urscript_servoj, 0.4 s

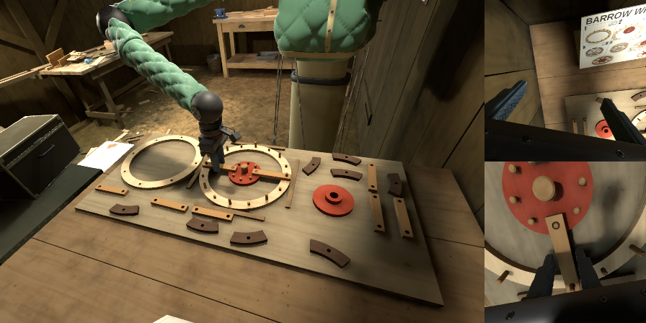R joints 73 50 -104 117 -113 72 -23, 615 -201 42, 0 0 -100, 100 10 0, 31. L joints 120 -23 128 82 66 63 119, 947 374 431, 20 2 -98, -24 -97 -7, 110. Torso joints 871. Camera 1092 141 531, -68 -36 -64, -40 91 -9
servoj([1.2824, 0.8774, -1.8153, 2.0472, -1.9735, 1.2492, -0.4101]) # right
rq_move(184) # right
servoj([2.1002, -0.3944, 2.2377, 1.4238, 1.1461, 1.0927, 2.0691]) # left
rq_move(0) # left
set_torso([0.871])

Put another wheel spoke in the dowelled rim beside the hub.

servoj([1.3258, 0.9336, -1.7864, 2.0356, -1.9060, 1.2775, -0.4999]) # right
rq_move(176) # right
servoj([2.1006, -0.3952, 2.2377, 1.4243, 1.1460, 1.0927, 2.0695]) # left
